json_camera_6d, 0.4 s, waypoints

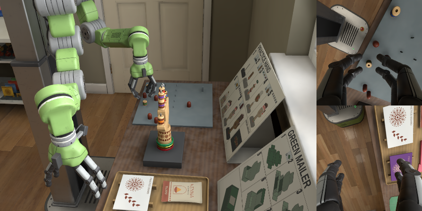R -221 209 885, 5 84 54, 94 14 -30, 126, tips 18 -74 147, 18 74 147, -18 74 147, -18 -74 147. L -65 -52 1434, 5 85 53, 94 -21 25, 33, tips 19 24 146, 18 -24 147, -18 -24 147, -18 24 147. Base. Camera 771, -5 -85 -53
{"right": {"position": [-0.221, 0.209, 0.885], "rotation": [0.330, -0.523, 0.786, 0.943, 0.143, -0.301], "gripper": 0.126, "thumb": [0.018, -0.074, 0.147], "index": [0.018, 0.074, 0.147], "middle": [-0.018, 0.074, 0.147], "ring": [-0.018, -0.074, 0.147]}, "left": {"position": [-0.065, -0.052, 1.434], "rotation": [-0.326, -0.488, 0.809, 0.944, -0.212, 0.253], "gripper": 0.033, "thumb": [0.019, 0.024, 0.146], "index": [0.018, -0.024, 0.147], "middle": [-0.018, -0.024, 0.147], "ring": [-0.018, 0.024, 0.147]}, "base": [0.000, 0.000, 0.000]}

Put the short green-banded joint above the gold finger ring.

{"right": {"position": [-0.221, 0.209, 0.885], "rotation": [0.330, -0.523, 0.786, 0.943, 0.143, -0.300], "gripper": 0.126, "thumb": [0.018, -0.074, 0.147], "index": [0.018, 0.074, 0.147], "middle": [-0.018, 0.074, 0.147], "ring": [-0.018, -0.074, 0.147]}, "left": {"position": [-0.065, -0.043, 1.440], "rotation": [-0.333, -0.487, 0.807, 0.942, -0.215, 0.258], "gripper": 0.023, "thumb": [0.019, 0.022, 0.146], "index": [0.018, -0.019, 0.145], "middle": [-0.018, -0.020, 0.145], "ring": [-0.018, 0.019, 0.145]}, "base": [0.000, 0.000, 0.000]}
